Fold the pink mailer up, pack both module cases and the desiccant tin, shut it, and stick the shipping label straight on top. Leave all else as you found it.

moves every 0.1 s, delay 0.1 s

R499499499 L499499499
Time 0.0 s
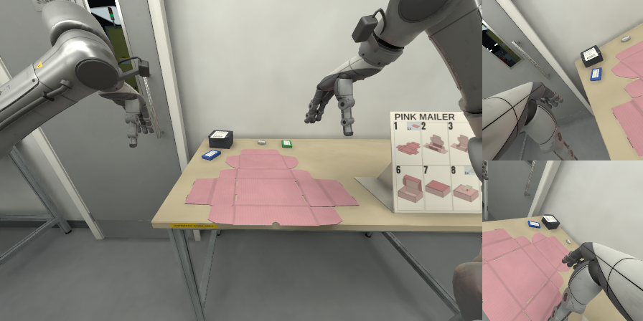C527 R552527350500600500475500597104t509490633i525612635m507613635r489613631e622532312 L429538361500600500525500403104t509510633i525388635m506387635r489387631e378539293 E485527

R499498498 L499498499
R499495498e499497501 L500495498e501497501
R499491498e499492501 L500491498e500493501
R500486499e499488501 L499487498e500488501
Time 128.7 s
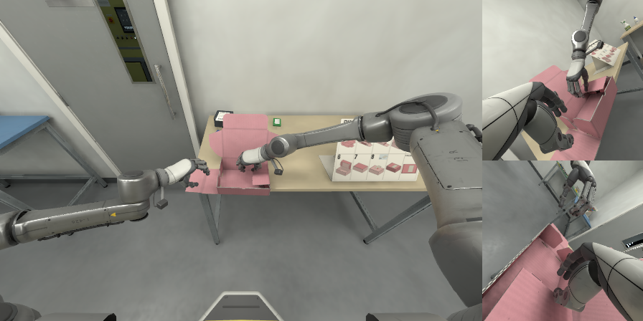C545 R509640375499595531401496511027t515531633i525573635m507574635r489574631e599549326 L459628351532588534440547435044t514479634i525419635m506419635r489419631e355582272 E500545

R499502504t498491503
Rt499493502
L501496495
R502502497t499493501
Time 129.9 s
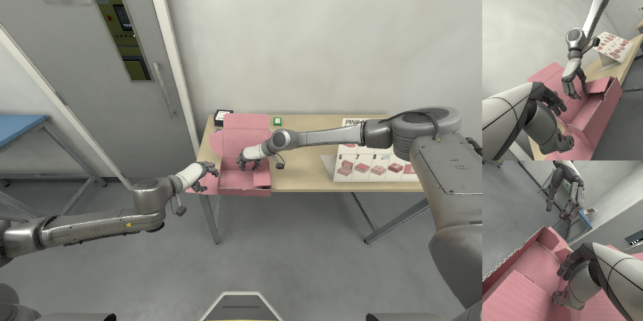C545 R508639374494598517401492509029t515527635i525573635m507572635r489573631e603558323 L474630345524588540455547424051t513483634i525415635m506415635r489415631e364598277 E500545

R502502500489498503500t500499500 L540504486501484501500t500501500i500499500m500499500r500499500e552550523
R501502501489498503500 L542505487501484500500t499504500i500496500m500496500r500496500e560550522
R501502500490498503500 L545506489500485500500t500501500i500499500m500499500r500499500
R501501500493499502500t500499500 L550507496500487501500t499504500i500496500m500496500r500496500
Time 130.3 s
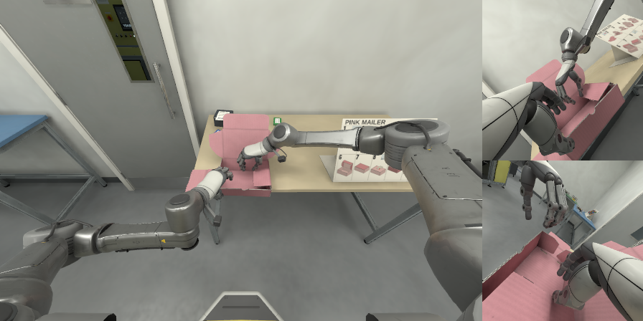C545 R508640374490599502401490508028t515528634i525573635m507572635r489573631e602564323 L491632341516588544472547416058t513486634i525412635m506412635r489411631e387618285 E500545

L554508503500490501500t499507500i500494500m500493500r500494500e572530521
L554510511500494501500t498509500i500491500m500490500r500491500e563516522
R500501498500500501500t500499500 L550511517t499509500i500491500m500491500r500491500e553507520
L540518521e538504514
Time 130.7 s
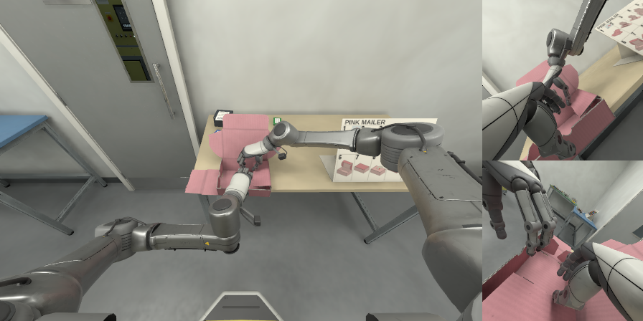C545 R508640374489599501401489508028t515528634i525573635m507572635r489573631e601565323 L511637347511589545478547414079t511496634i525401635m507401635r489401631e413627293 E500545

Rt500500501 L530525521e525503507
L516524514e512503501
R500499499t500497500i500502500m500502500r500502500 L505519505e502502497
R507488499500500501500 L499511500
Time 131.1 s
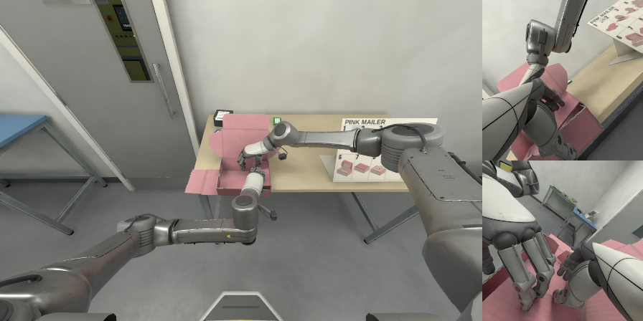C545 R508640374489599501401489508028t515529635i525573635m507573635r489573631e601565323 L518645352511588545478547414082t511498634i525399635m507400635r489400631e420629294 E500545

R515476498500500502500t500498500i501500500m500501500r500501500 L498505499
R528478499500500504500t500497500i500502500m500503500r500503500
R537490499500500506500t500499500i500501500m500502500r500502500 Li500504501
R539501498500500508500t499496500i500505500m500505500r500504500 Li500505501
